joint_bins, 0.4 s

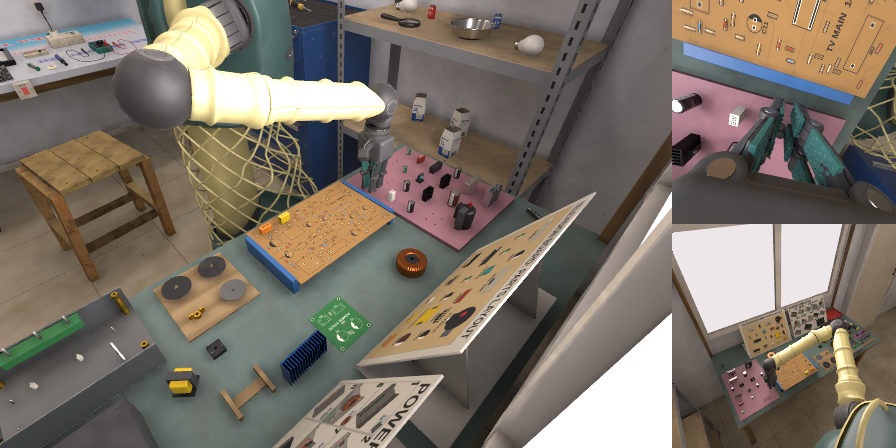R joints 113 73 53 128 86 74 -4, 549 -364 40, 0 0 -100, -84 54 0, 12. Torso joints 583. Base. Camera 644 -1177 629, -18 71 -68, 97 24 0

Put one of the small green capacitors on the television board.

134 141 137 133 133 142 120 16 128 128 128 128
